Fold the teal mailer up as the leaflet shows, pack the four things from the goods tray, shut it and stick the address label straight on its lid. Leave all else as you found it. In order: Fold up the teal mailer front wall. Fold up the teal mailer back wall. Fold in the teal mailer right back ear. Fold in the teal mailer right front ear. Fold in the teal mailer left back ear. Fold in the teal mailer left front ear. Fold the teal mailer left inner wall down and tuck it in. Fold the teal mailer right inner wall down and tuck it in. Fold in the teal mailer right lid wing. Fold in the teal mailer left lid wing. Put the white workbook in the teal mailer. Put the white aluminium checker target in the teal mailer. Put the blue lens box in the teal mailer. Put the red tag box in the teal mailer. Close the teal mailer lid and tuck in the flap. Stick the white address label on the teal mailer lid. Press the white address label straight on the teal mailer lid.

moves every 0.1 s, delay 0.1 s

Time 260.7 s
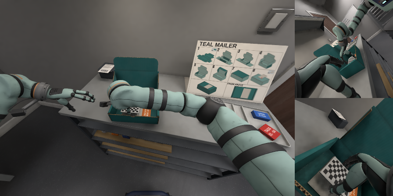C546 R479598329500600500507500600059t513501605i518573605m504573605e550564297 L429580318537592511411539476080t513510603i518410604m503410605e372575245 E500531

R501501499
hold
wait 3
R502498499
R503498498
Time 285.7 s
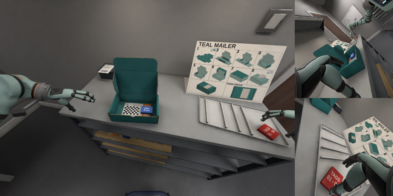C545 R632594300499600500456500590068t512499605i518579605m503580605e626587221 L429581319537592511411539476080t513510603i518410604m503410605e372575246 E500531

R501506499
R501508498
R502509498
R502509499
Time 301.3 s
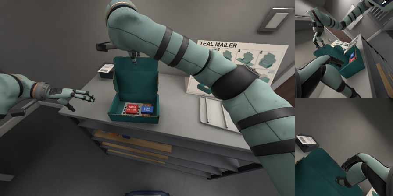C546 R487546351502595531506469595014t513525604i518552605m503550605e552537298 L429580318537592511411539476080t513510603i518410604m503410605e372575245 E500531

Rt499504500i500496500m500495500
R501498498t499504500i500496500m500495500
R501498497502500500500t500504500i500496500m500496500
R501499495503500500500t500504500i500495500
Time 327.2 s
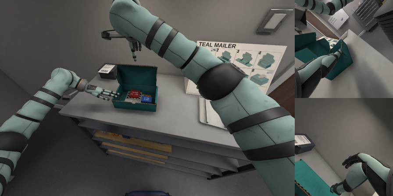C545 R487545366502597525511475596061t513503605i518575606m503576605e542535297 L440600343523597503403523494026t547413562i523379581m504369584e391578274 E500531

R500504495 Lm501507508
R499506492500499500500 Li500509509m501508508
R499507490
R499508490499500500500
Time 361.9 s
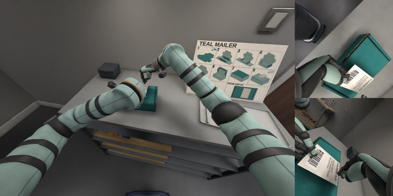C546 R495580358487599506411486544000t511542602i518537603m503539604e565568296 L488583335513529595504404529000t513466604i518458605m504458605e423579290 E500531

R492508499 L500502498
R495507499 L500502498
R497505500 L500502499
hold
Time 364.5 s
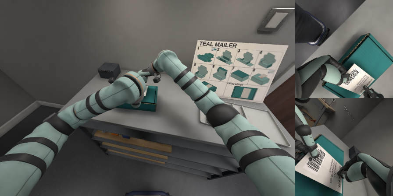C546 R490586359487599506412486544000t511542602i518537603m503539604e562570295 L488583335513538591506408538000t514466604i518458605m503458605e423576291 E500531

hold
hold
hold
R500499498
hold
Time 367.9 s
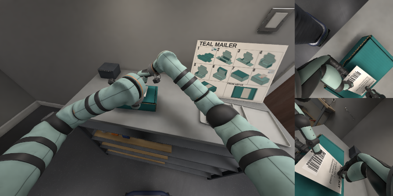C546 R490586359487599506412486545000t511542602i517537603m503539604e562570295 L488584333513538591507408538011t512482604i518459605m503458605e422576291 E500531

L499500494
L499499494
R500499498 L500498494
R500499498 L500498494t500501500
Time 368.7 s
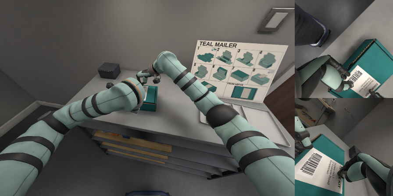C546 R490587359487599506412486545000t511542602i517537603m503539604e562571295 L487584329513538591507408538012t512483604i518459605m503458605e421575291 E500531

L500498496
R501500498
hold
hold
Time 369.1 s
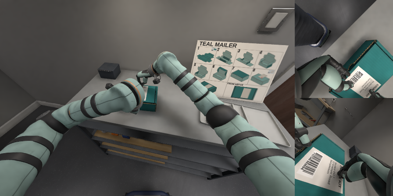C546 R490587359487599506412486545000t511542602i517537603m503539604e562571295 L487584328513538591507408538012t512483604i518459605m503458605e420574291 E500531

hold
R500500499
R500502499
R500503499
R500504499
hold
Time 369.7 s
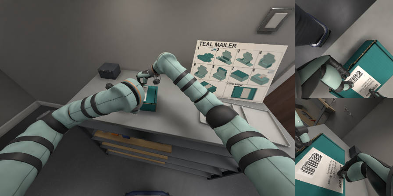C545 R490588359487599506412486544000t511542602i517537603m503539603e562571295 L487584328513539591507408538012t512483604i518459605m503458605e420574291 E500531

hold
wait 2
L495491495t501493500i500487500m500488500
L488483492t501498500i500485500m500483500
L479478494500501500500t501505500i500479500m500481500e481488497
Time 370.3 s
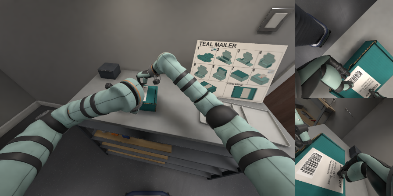C545 R490588359487599506412486544000t511542602i517537603m503539603e562571295 L486583327513539591507408538013t512482604i518457606m503455605e419573292 E500531

L471477498500502500500t500513500i499478500m500483500
L467479502501502500500t500517500i499478500m500481500
L465483505501502500500t500518500i499480500m500480500
L463487505t500518499i500484500m500480500
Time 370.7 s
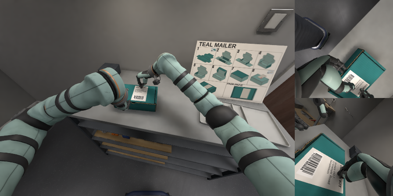C545 R490588359487599506412486544000t511542602i517537603m503539603e562572295 L474574327516538591507407537047t512491605i518431606m503432605e408567289 E500531

L462490505501501500500t500514498i500489499m500485499e475511482
L462494506501502500500i500493498
L461497507501502500500m500497500
L461498507501502500500
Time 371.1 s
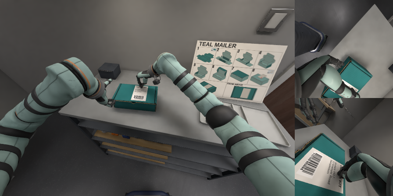C545 R490588359487599506412486544000t511542602i517537603m503539603e562571295 L458570329519537591508407536080t512509603i517415606m503411605e396571281 E500531

L461499507e487519479
L461499507501501501500
L463499507501502501500
R501504499 L466499507501502500500
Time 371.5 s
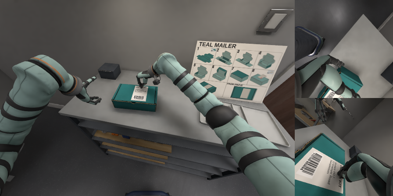C545 R490588359487599506412486544000t511542602i517537603m503539603e562572295 L440570333522536591509407535080t512510603i517415605m503410605e389578271 E500531

L470499507e499514491
L476499506
R501503499 L483499504501500501500
L491499502
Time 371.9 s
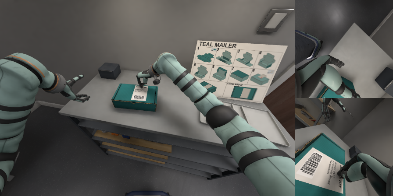C545 R490588359487599506412486544000t511542602i517537603m503539603e562571295 L426570335525535590509406534080t512510603i517415605m503410605e386583265 E500531

L498499500500500500500
hold
hold
L501498500
hold
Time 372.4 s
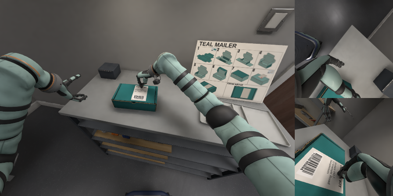C545 R490588359487599506412486544000t511542602i517537603m503539603e562571295 L424570336525535590510406534080t512510603i517414605m503410605e386583264 E500531

hold
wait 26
R501497500
R501496499
R500495494 L501498499
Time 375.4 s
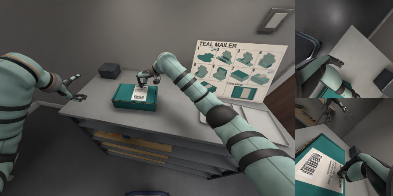C545 R490587359487599506412486544000t511542602i517537603m503539603e562571295 L424570336525535590510406534080t512510603i517413605m503410605e386583264 E500531

R500494489
R500495485
R500498484
R500501485
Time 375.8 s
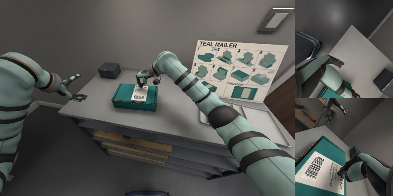C546 R490586355487599506412486545000t511542602i517537603m503539604e564572295 L424570336525535590510406534080t512510603i517413605m503410605e386583264 E500531

R500502486
R500502489
R500501492
R500500495
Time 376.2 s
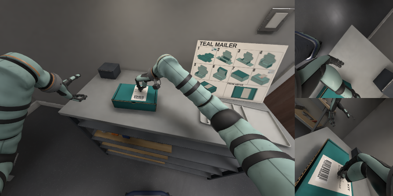C546 R490587350487599506412486545000t511542602i517537603m503539604e567574293 L424570336525535590510406534080t512510603i517413605m503410605e386583264 E500531

hold
hold
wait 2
R501500499
R501503499
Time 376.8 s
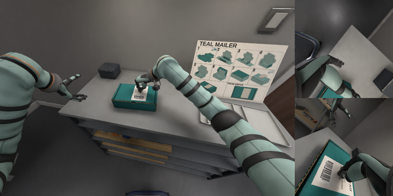C546 R489587349487599506412486545000t511542602i517537603m503539604e567575293 L424570336525535590510406534080t512510603i517413605m503410605e386583264 E500531

R501506498
R502508498
hold
R502506500
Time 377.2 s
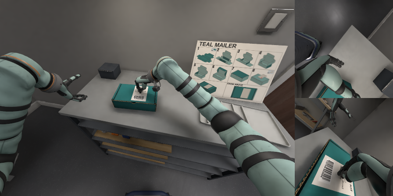C545 R489588349487599506412485544000t511542601i517537603m503539603e567576293 L424570336525535590510406534080t512510603i517413605m503410605e386583265 E500531

hold
R502505500
R502504500
hold
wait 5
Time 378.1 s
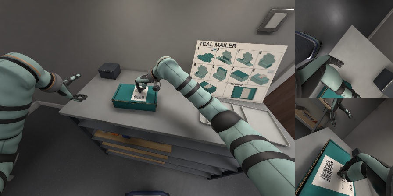C545 R489588349487599506412486544000t511542601i517537603m503539603e568576294 L424570336525535590510406534080t512510603i517413605m503410605e386583265 E500531

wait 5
R502502500
R502501500
R502500499
hold
R501501498
R501501497
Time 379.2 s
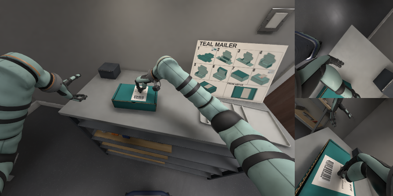C546 R489588349487599506412486544000t511542601i517537603m503539603e568575293 L424570336525535590510406534080t512510603i517413605m503410605e386583264 E500531

R501500496
R501501496
R501501497
hold
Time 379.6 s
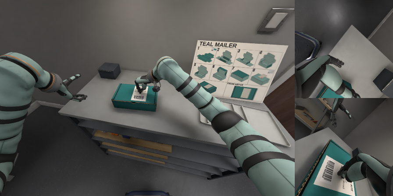C546 R489588348487599506412486545000t511542601i517537603m503539603e568576293 L424570336525535590510406534080t512510603i517413605m503410605e386583264 E500531

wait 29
R501501497
R500501494
R500501490
R500501487
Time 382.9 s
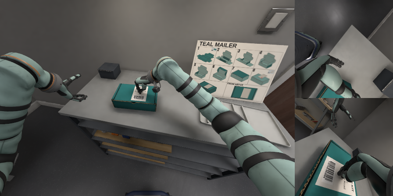C546 R489588347487599506412486544000t511542601i517537603m503539603e568576293 L424570336525535590510406534080t512510603i517413605m503410605e386583264 E500531

R499502486
R497502485
R495501486
R493501489
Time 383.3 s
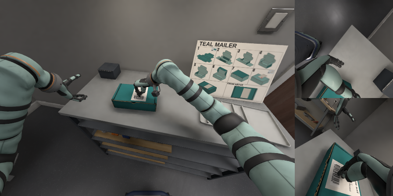C545 R488588341487599506412486545000t511542601i517537603m503539603e570577292 L424570336525535590510406534080t512510603i517413605m503410605e386583264 E500531

R490501493
R488501496
R488501500
R491501507
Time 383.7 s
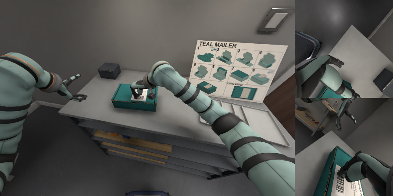C545 R484588338487599506412486545000t511542601i517537603m503539603e568577292 L424570336525535590510406534080t512510603i517413605m503410605e386583264 E500531

R496501511
R500501514
R502501515
R503502514
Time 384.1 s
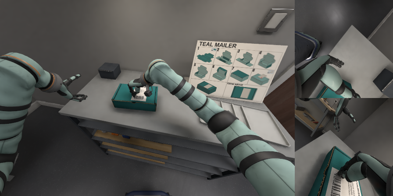C545 R482588343487599506411486544000t511542601i517537603m503539603e564576294 L424570336525535590510406534080t512510603i517413605m503410605e386583265 E500531

R504502514
R504501515
R503502515
R503502515
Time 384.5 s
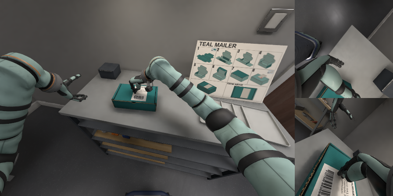C545 R482588349487599506411486544000t511542601i517537603m503539603e562574295 L424570336525535590510406534080t512510603i517413605m503410605e386583265 E500531

R504502515
R504502515
R504502514
R506502513
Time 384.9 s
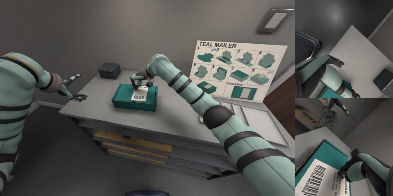C545 R483588355487599505411486544000t511542601i517537603m503539603e559571296 L424570336525535590510406534080t512510603i517413605m503410605e386583265 E500531

R509502510
R513502505
R516502502
R517502500
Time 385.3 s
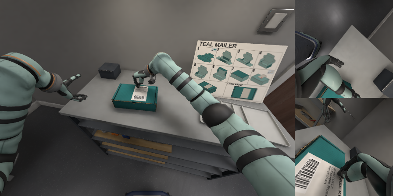C545 R486588359487599506411486544000t511542601i517537603m503539603e559570296 L424570336525535590510406534080t512510603i517413605m503410605e387583265 E500531

R517502498500500500500
R517502497
R516502497
R515502496
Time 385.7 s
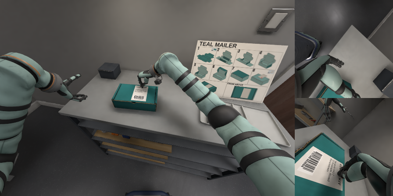C545 R492588359487599506411485544000t511542601i517537603m503539603e565572295 L424570336525535590510406534080t512510603i517413605m503410605e386583265 E500531

R513502493
R509502489
R504502487
R501502485
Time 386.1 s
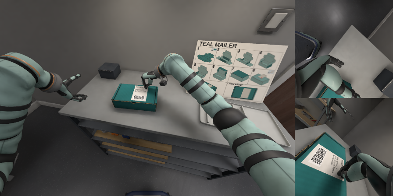C545 R497588356487599506412485544000t511542601i517537603m503539603e570573294 L424570336525535590510406534080t512510603i517413605m503410605e386583264 E500531

R500502484
R499501484
R499502485
R499502485
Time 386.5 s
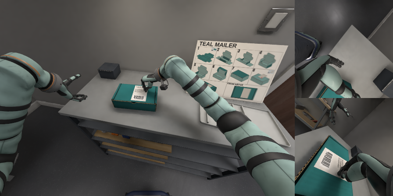C546 R497588350487599506412486544000t511542601i517537603m503539603e573575292 L424570336525535590510406534080t512510603i517413605m503410605e386583264 E500531

R499502484
R499501484
R499501484
R499502484
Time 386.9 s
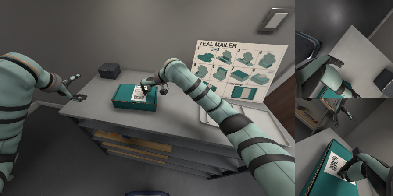C546 R496588344487599506412486544000t511542601i517537603m503539603e576577291 L424570336525535590510406534080t512510603i517413605m503410605e386583264 E500531

R498502485
R494501488
R491501492
R489501496
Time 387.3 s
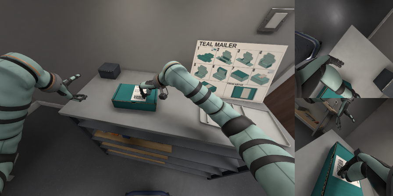C545 R494588338487599506412486544000t511542601i517537603m503539603e577578290 L424570336525535590510406534080t512510603i517413605m503410605e386583264 E500531

R489501499
R491501500
R494501500
hold
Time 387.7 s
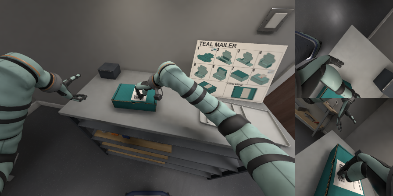C545 R490588337487599506411486544000t511542601i517537603m503539603e573578291 L424570336525535590510406534080t512510603i517413605m503410605e386583265 E500531

hold
R500501499
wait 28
R500491499t507527482i498483489m501493496
R500483499t503498501i500506501m499517503
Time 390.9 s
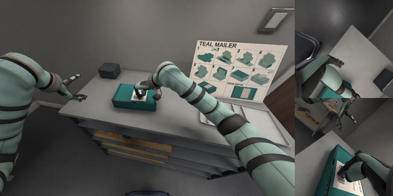C545 R489588337487599506411486544000t511542601i517537603m503539603e573578291 L424570336525535590510406534080t512510603i517413605m503410605e386583265 E500531

R505476498500503501500t501453502i501535503m498545501
R511472496501506501500t502432492i501560494m500568488
R518472495501508501500t501435486i500560487
R524477495500509500500t499463483
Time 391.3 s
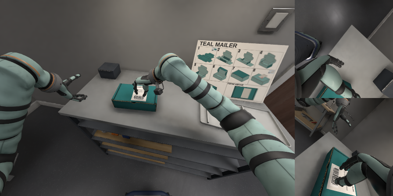C546 R491579337487599507414485548056t512506606i519569607m502581605e575572293 L424570336525535590510406534080t512510603i517413605m503410605e386583264 E500531

R526481494500509500500t500485489i499519488m501510493
R527484494500510501500
R528486494500511501500
R528488494500511500500e520494493
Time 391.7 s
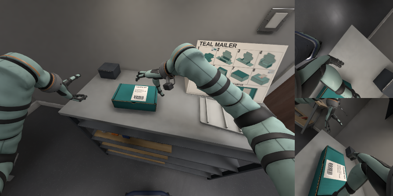C546 R502571335487599510422484560081t512469589i518609591m503610591e585567291 L424570336525535590510406534080t512510603i517413605m503410605e386583264 E500531

R527488494500512500500
R528489494500512500500
R529490493500512500500
R529492493500512500500
